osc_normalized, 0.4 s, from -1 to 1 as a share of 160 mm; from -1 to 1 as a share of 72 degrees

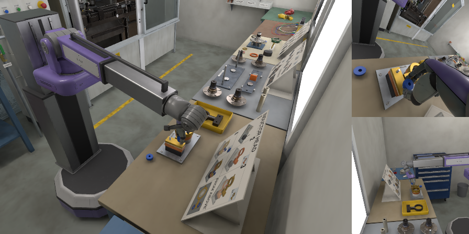R 727 -37 965, 0 0 -100, -61 79 0, 21, tips 15 30 122, 25 66 123, 6 65 123, -8 29 65, -17 31 57. Camera 1012 -617 1594, -37 69 -62, 86 50 4

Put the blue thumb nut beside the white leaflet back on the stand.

[0.001, 0.003, -0.055, 0.000, 0.000, 0.000, 0.86, 0.006, 0.004, -0.001, -0.007, 0.000, -0.003, 0.000, 0.000, 0.000, 0.001, 0.001, -0.009, 0.000, 0.000, 0.000]
